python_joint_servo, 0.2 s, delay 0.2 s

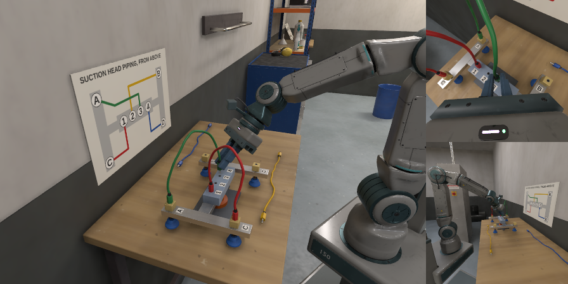R joints 44 -4 -13 123 43 38 -71, 380 -319 133, 62 -17 -77, -26 -97 0, 14. Torso joints 387. Base. Camera 776 163 525, -54 -71 -46, -80 60 0
arm.servo_j([0.760, -0.076, -0.227, 2.145, 0.747, 0.655, -1.240])
arm.gripper.move(0.014)
torso.move(0.387)
base.move(0.000, 0.000, 0.000)

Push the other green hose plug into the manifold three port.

arm.servo_j([0.758, -0.071, -0.229, 2.151, 0.756, 0.650, -1.254])
arm.gripper.move(0.000)
